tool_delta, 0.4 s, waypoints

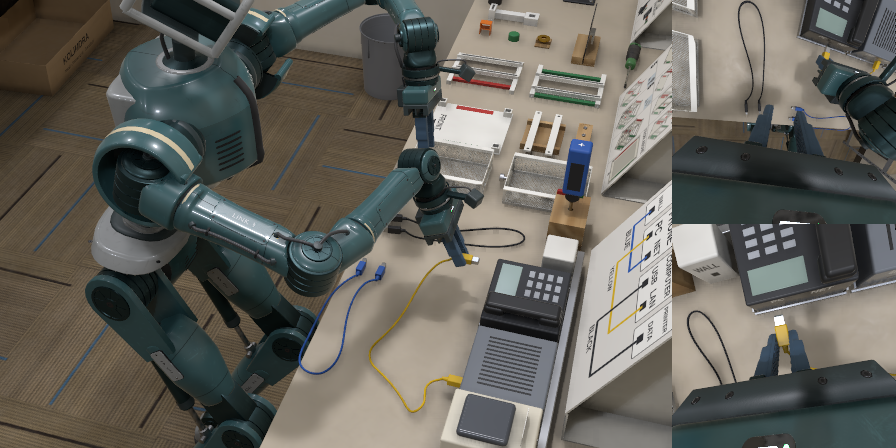R 227 1202 1394, 41 91 -12, -31 1 -95, 15. L 167 1056 1549, 10 95 -28, -32 -24 -92, 30. Base. Camera 1293, 0 63 78, 100 0 0

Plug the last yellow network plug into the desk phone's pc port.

R490500557498500500485 L473464489526508503500 B500500500
